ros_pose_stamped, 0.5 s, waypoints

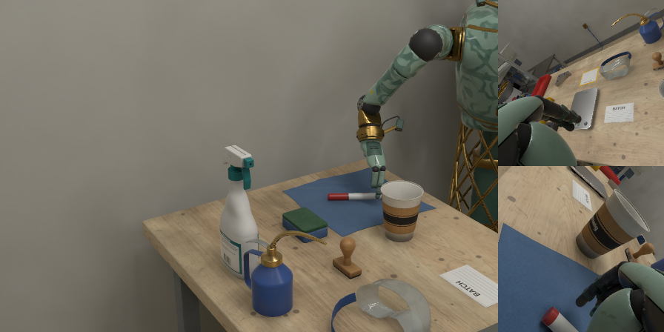R 346 -292 931, 0 0 -100, 97 25 0, 24, tips 12 14 104, 13 65 105, 5 37 62. L 378 -37 1250, 0 0 -100, -100 0 0, 81, tips 13 10 103, 18 -89 104, 3 -89 105. Camera 1943 -129 1739, -87 -26 -42, -27 96 -3
right_pose: {position: {x: 0.3458, y: -0.2924, z: 0.9306}, orientation: {x: -0.613, y: -0.790, z: 0.000, w: 0.001}}
right_gripper: {position: 0.0241}
right_thumb: {thumb_x: 0.0125, thumb_y: 0.0140, thumb_z: 0.1042}
right_index: {index_x: 0.0125, index_y: 0.0646, index_z: 0.1053}
right_middle: {middle_x: 0.0053, middle_y: 0.0368, middle_z: 0.0624}
left_pose: {position: {x: 0.3781, y: -0.0368, z: 1.2502}, orientation: {x: 0.707, y: -0.707, z: -0.002, w: 0.000}}
left_gripper: {position: 0.0806}
left_thumb: {thumb_x: 0.0127, thumb_y: 0.0103, thumb_z: 0.1033}
left_index: {index_x: 0.0178, index_y: -0.0890, index_z: 0.1043}
left_middle: {middle_x: 0.0035, middle_y: -0.0895, middle_z: 0.1053}

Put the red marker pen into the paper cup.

right_pose: {position: {x: 0.3456, y: -0.2920, z: 0.9084}, orientation: {x: -0.613, y: -0.790, z: 0.000, w: 0.001}}
right_thumb: {thumb_x: 0.0122, thumb_y: 0.0137, thumb_z: 0.1043}
right_index: {index_x: 0.0124, index_y: 0.0647, index_z: 0.1050}
right_middle: {middle_x: 0.0053, middle_y: 0.0368, middle_z: 0.0625}
left_pose: {position: {x: 0.3772, y: -0.0363, z: 1.2506}, orientation: {x: 0.707, y: -0.707, z: -0.001, w: 0.000}}
